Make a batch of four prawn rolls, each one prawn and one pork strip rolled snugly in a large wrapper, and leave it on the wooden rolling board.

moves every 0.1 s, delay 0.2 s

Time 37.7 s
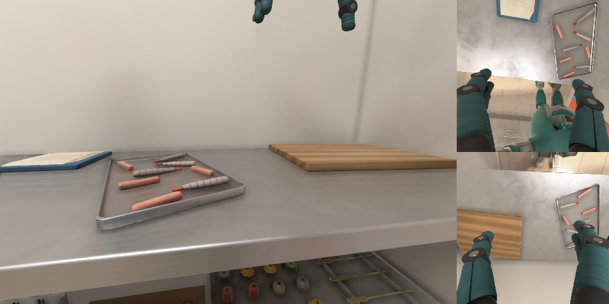C511 R531460322500600500403500476126t500425646i512574647m488574647e594436302 L427455307500600500597500524126t500575645i512426647m488426647e388431253 E486511

hold
E510500
E535501
E568502
E599503
E618503
E620503
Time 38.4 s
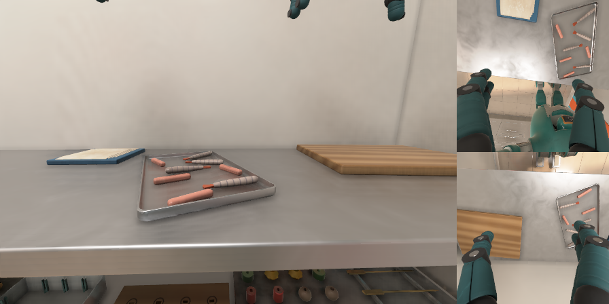C510 R542461320500600500401500489126t500425646i512574647m488574647e602437292 L437456318500600500599500512126t500575645i512426647m488426647e392432270 E500511

E604503
E573502
hold
hold
hold
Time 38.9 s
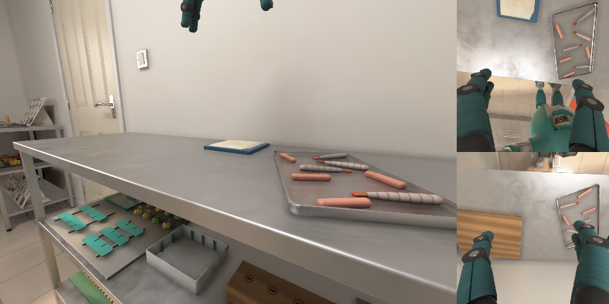C512 R586461282500600500411500545126t500425646i512574647m488574647e620437226 L497456339500600500589500455126t500575645i512426647m488426647e433432323 E529512

hold
hold
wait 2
L502508509500508500500e500501500
L503516517500515500500e500501501
L504518520500518500500e500502501
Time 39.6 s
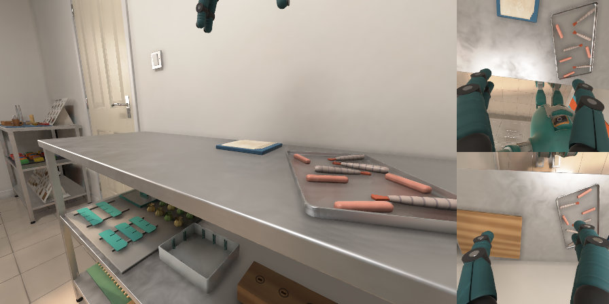C512 R590461276500600500414500550126t500425646i512574647m488574647e622437218 L506457340500600500584500446126t500575645i512426647m488426647e440432326 E530512

L504517520500518500500e501501501
L504519520500518500500e502502501
L504518520501518499500e502501501
L503519521501518500500
L503518522500518500500
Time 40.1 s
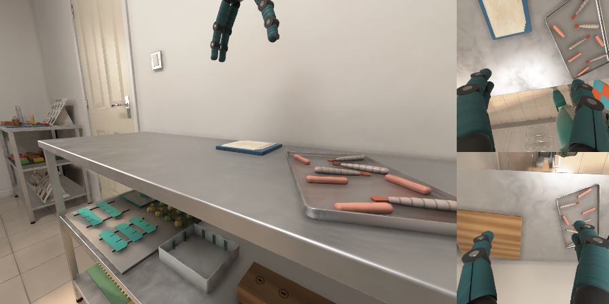C512 R590462276500600500414500550126t500425646i512574647m488574647e622438218 L508468351500600500561500420126t500575645i512426647m488426647e441433327 E530512

L503519521500518500500
L503518520500518500500
L503518520501517500500
L503518519501517500500
L502518519500518499500
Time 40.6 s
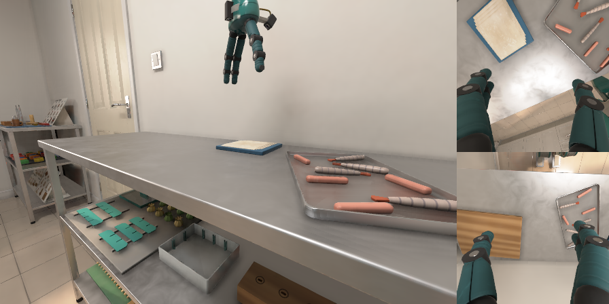C512 R590461276500600500414500550126t500425646i512574647m488574647e622437218 L509478363499600500530500405126t500575645i512426647m488426647e445439330 E530512

L502518519500518499500
L502518519501518500500
L504518519501518500500
L503518520500518500500
L502517521500518500500
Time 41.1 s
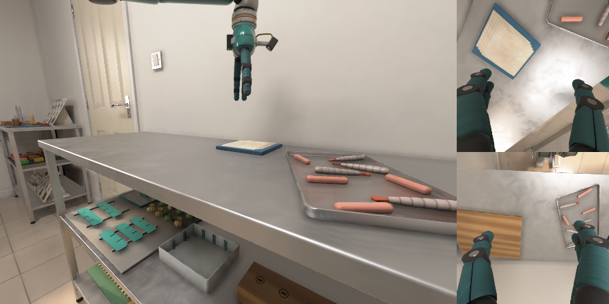C512 R590461276500600500414500550126t500425646i512574647m488574647e622437218 L511487372500600500499500400126t500575645i512426647m488426647e449444332 E530512

L502517521501518500500
L504517520501518500500
L504518520500518500500
L503517521500518500500
L504516520501517500500
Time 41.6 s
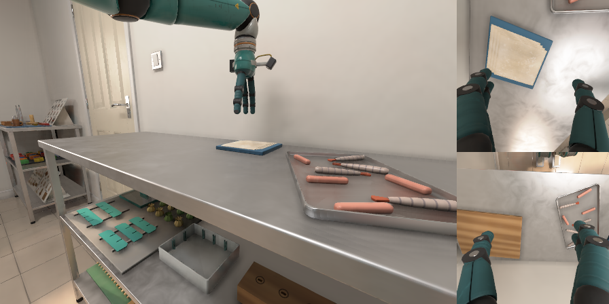C512 R590461276500600500414500550126t500425646i512574647m488574647e622437218 L513498385500600500462500407126t500575645i512426647m488426647e460451333 E530512

L504515517502515500500e523516498
L501510510501510500500
L499505503
hold
hold
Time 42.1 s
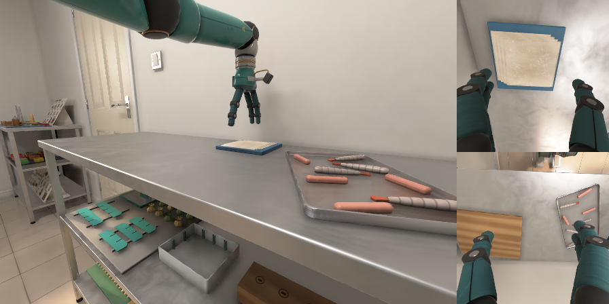C512 R590461277500600500414500550126t500425646i512574647m488574647e622437218 L514504392500600500443500418126t500575645i512426647m488426647e470457332 E530512

L500503498t500497500i500503500m500503500
L499507495t500488500i500512500m500512500
L497509495t500488500i500512500m500512500
L496508495t500490500i500511500m500511500
L497508494t500493500i500511500m500511500
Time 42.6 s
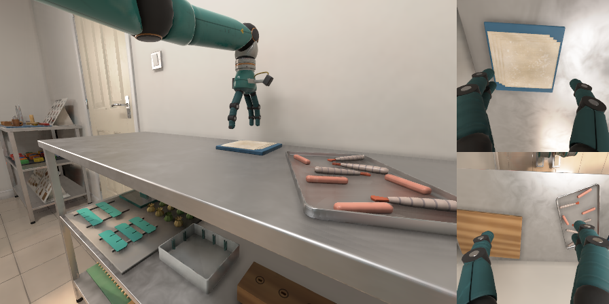C512 R590461276500600500414500550126t500425646i512574647m488574647e622437218 L513507390500600501443501418112t500565646i512436647m488436647e465458333 E530512

L497509494t500494500i500511500m500511500
L497508494t500494500i500511500m500511500
L497507494t500494500i500511500m500511500
L496508495t500493500i500511500m500511500
L497509495500501500500t500492500i500511500m500511500
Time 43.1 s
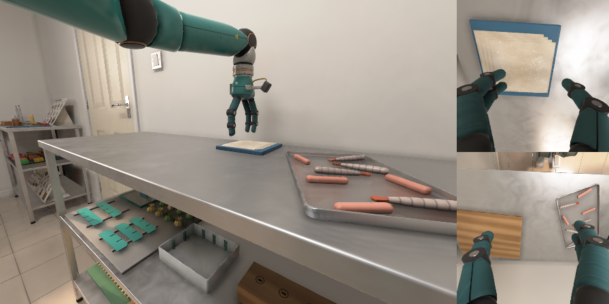C512 R590461276500600500414500550126t500425646i512574647m488574647e622437218 L511511387500600501443501418087t500556646i512451647m488451647e458460334 E530512

L497509495t500491500i500512500m500512500
L497509495t500491500i500512500m500512500
L499506496t500491500i500512500m500512500
Lt500492500i500512500m500512500
L500500500t500489500i500511500m500511500
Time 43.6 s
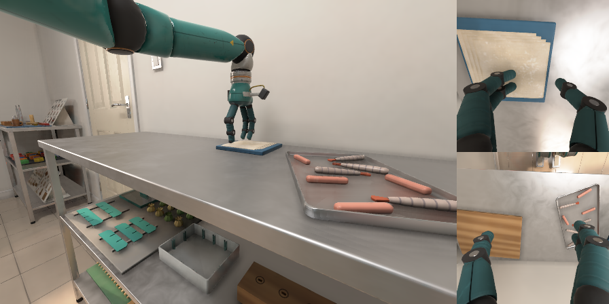C512 R590461276500600500414500550126t500425646i512574647m488574647e622437218 L510516384500600501442501418058t500543646i512468647m488468647e453462335 E530512

Lt500488500i500506500m500506500
Lt500488500i500504500m500504500
Lt500494499
Lt500493498i500507498m500507498
Lt500494500i500501500m500501500
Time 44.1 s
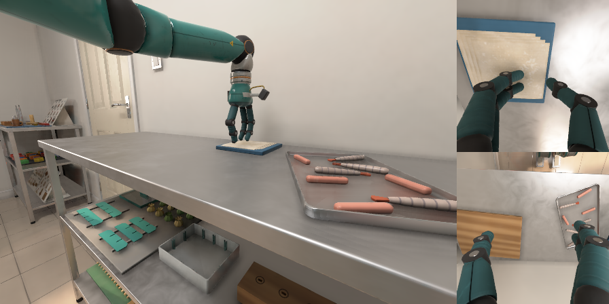C512 R590461276500600500414500550126t500425646i512574647m488574647e622437218 L510516384500600501442501418033t500528646i512478647m488478647e453462335 E530512

Lt500493498i500505498m500505498
Lt500500501i500497501m500497501
Lt500499500
Li500497501m500497501
L500501500
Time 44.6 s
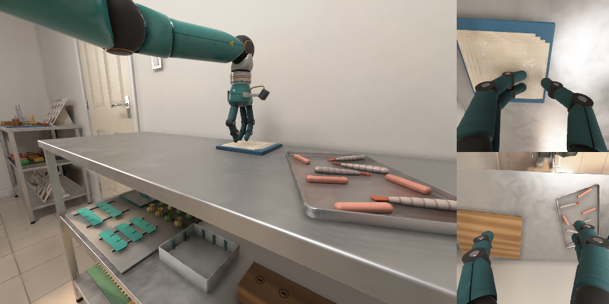C512 R590461276500600500414500550126t500425646i512574647m488574647e622437218 L510516384500600501442501418024t500523645i512481646m488481646e453462335 E530512

L500503501501500499500
L501505501502499499500
L501505501502499498500
L501505500502500498500
L500505501502500498500
